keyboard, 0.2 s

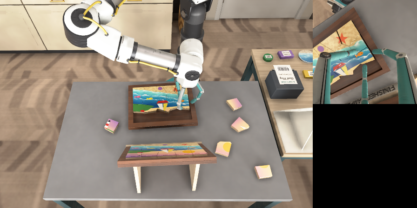R 108 874 603, 0 100 0, 52 0 -85, 52, tips 0 -33 199, 27 16 199, -29 16 199. Base. Camera 1734, -1 83 56, 100 2 0

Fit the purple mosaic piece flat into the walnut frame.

> middle 1 0 0
